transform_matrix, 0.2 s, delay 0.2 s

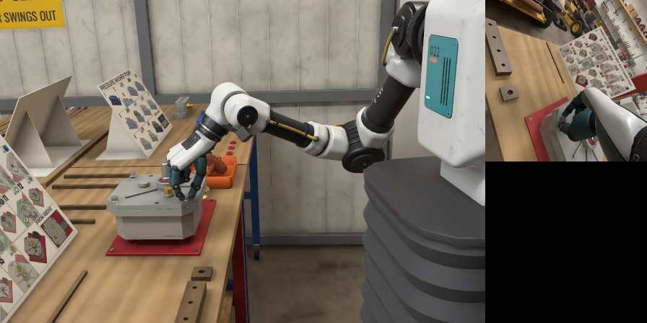R 453 -350 1018, 8 -19 -98, 93 38 1, 0, tips 16 37 124, 16 60 125, 6 44 68, -10 40 60, -21 40 54. Base. Camera 421 695 1442, -8 -94 -32, -99 10 -4
matrix: -0.369 0.926 0.082 0.453 0.907 0.378 -0.185 -0.350 -0.202 0.006 -0.979 1.018; gripper: 0.000; thumb: 0.016 0.037 0.124; index: 0.016 0.060 0.125; middle: 0.006 0.044 0.068; ring: -0.010 0.040 0.060; little: -0.021 0.040 0.054
base: 0.000 0.000 0.000

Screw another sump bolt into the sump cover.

matrix: 0.519 0.854 0.031 0.454 0.853 -0.520 0.044 -0.352 0.054 0.004 -0.999 1.018; thumb: 0.017 0.052 0.118; index: 0.018 0.043 0.119; middle: 0.006 0.044 0.064; ring: -0.010 0.041 0.057; little: -0.021 0.041 0.052
